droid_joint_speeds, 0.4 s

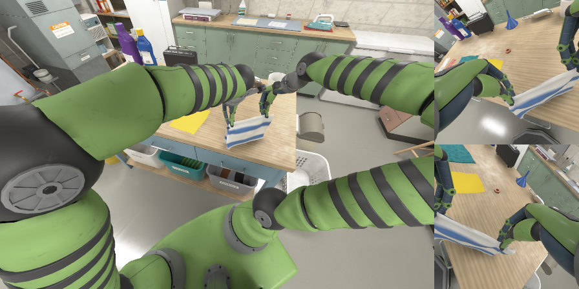R joints -12 -25 -28 124 -29 44 2, 384 -453 174, -9 8 -99, 98 -14 -10, 0, tips 15 32 146, 27 41 144, 7 45 144. L joints -66 40 -3 87 -37 56 74, 407 -286 174, -11 -5 -99, -99 13 11, 0, tips 15 -32 147, 25 -42 144, 5 -43 144. Torso joints 403. Camera 37 -36 608, 54 -27 -80, -45 -89 0

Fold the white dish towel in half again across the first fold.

[-0.12, 0.45, -0.24, -0.23, 0.22, 0.01, -0.17, 1.00, 0.000, 0.000, 0.000, 0.000, 0.000, 0.000, 0.000, 0.000, 0.000, 0.27, 0.23, 0.10, -0.29, 0.21, 0.08, -0.30, 1.00, 0.000, 0.000, 0.000, 0.000, 0.000, 0.000, 0.000, 0.000, 0.000, 0.000]
